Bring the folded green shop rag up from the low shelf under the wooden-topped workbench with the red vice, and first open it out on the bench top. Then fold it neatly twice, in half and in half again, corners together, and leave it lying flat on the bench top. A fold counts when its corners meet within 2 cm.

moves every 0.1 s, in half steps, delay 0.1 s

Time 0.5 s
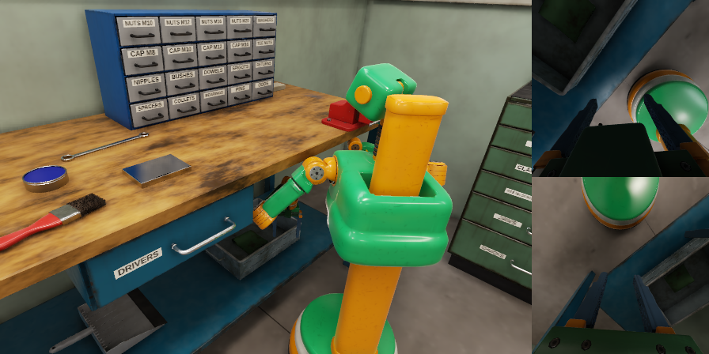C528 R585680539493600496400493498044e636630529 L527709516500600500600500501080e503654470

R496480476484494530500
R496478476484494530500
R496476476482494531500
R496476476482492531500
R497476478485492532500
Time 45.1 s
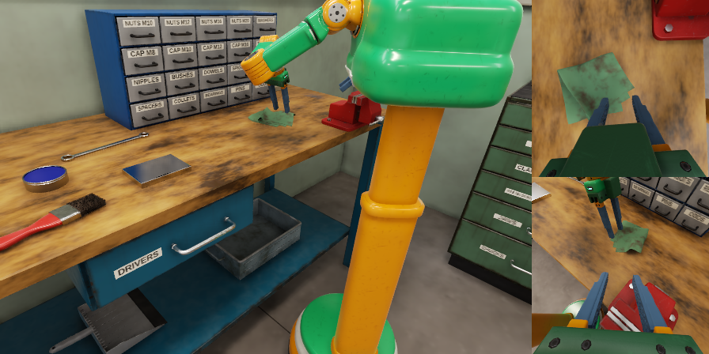C528 R566567535430571511516500599041e654539516 L518588539522594526575501434040e496540473

L527534501500508500500
L519534500
L514530500
L510522501
L506514498
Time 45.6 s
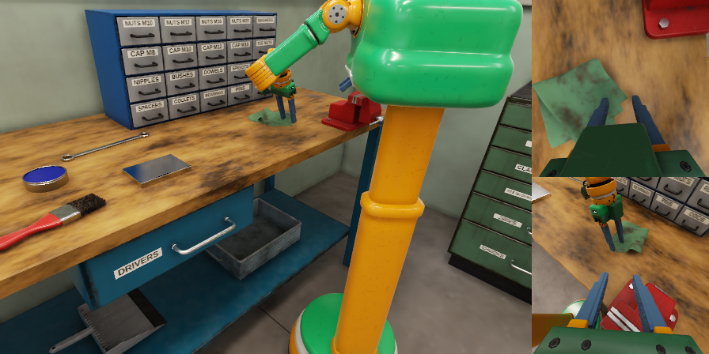C528 R565567535430571511516500599041e654539516 L524597540523594525571501430040e499544475

L503506498
hold
hold
L502500499
L500504500
L498506501
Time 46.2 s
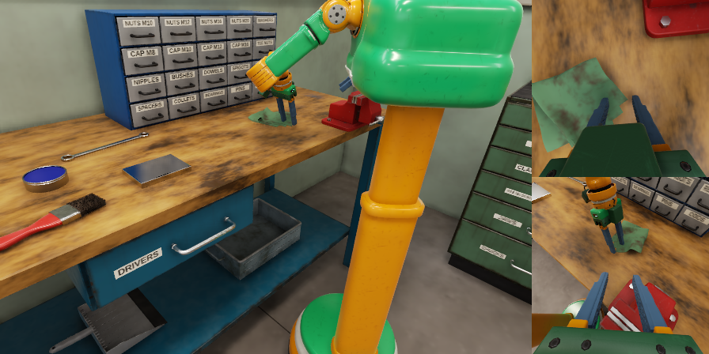C528 R565567535430571511516500599041e654539516 L524598540523594525572501430040e500545475

L500506500
L502506499
hold
L501504497
L503504493
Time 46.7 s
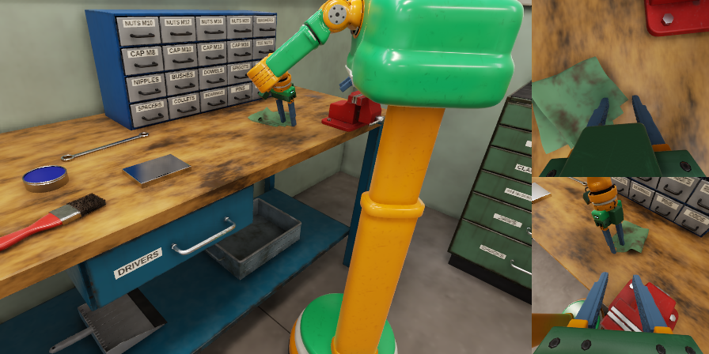C528 R566567535430571511516500599041e654539516 L523599541523594525572501430040e500545475

L508502487
L512502478
L515502471
L519502466
L522502461
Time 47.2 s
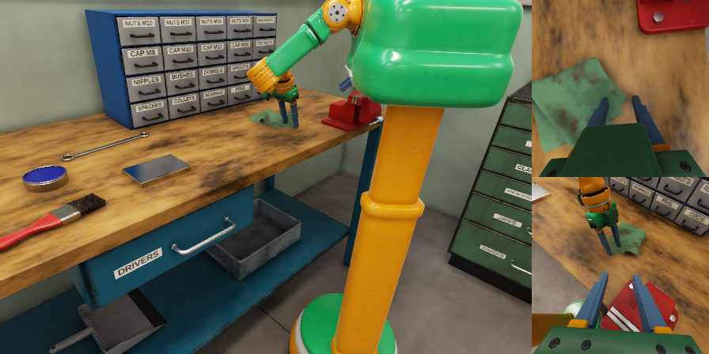C528 R565567535430571511516500599041e654539516 L526599536523594526572502430040e500545472

L523502459
L522502461
L520502465
L518502469
L514502474
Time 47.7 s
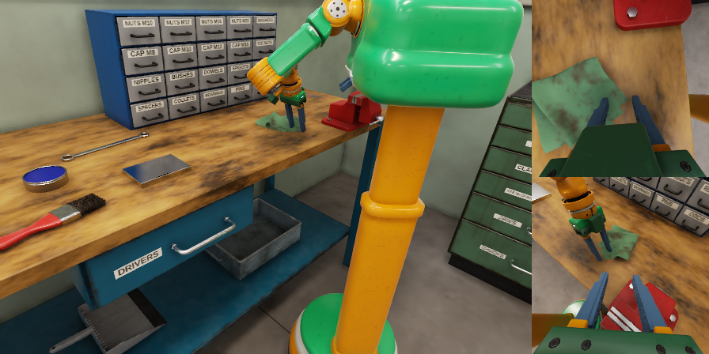C528 R566567535430571511516500599041e654539516 L531600527523594526572502430040e501544464

L510502482
hold
L504502495
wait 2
L502504496
hold
L501504497500500500494
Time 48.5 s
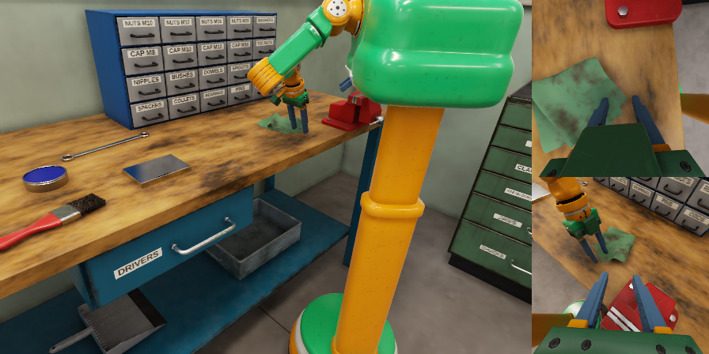C528 R565567535430571511516500599041e654539516 L532600525523594526571502430040e501543461

L500504500
L498504501499500498493
L497504502
L497504502497500499493
L495504503
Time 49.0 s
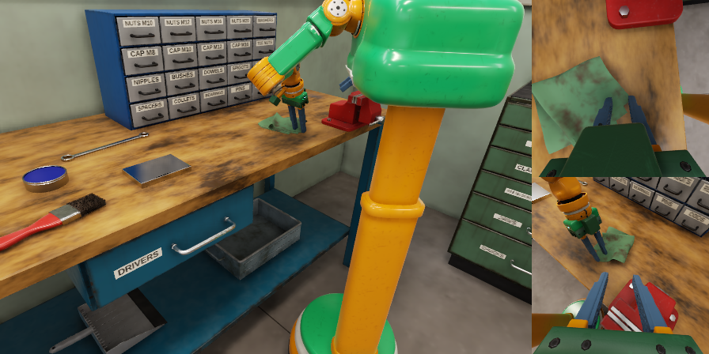C528 R566567535430571511516500599041e654539516 L532600525523594526571502430027e501543461

L495504503500500500492
L495504503
L495504503500500500496
L495504503
L495504503500500500495
